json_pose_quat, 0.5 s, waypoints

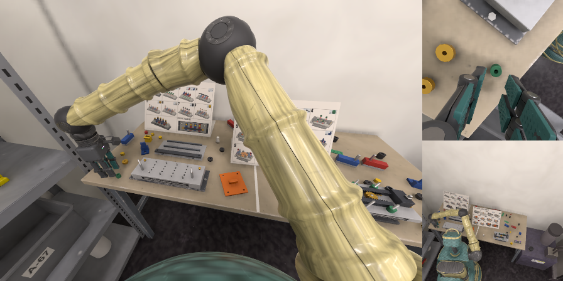R 504 419 52, -1 0 -100, -98 -17 1, 30. Base. Camera 137 1 503, 78 1 -63, 1 -100 0
{"arm": {"position": [0.504, 0.419, 0.052], "rotation": [0.002, 0.766, -0.643, -0.002], "gripper": 0.030}, "base": [0.000, 0.000, 0.000]}

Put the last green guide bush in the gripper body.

{"arm": {"position": [0.504, 0.420, 0.023], "rotation": [-0.001, 0.766, -0.643, -0.004]}}
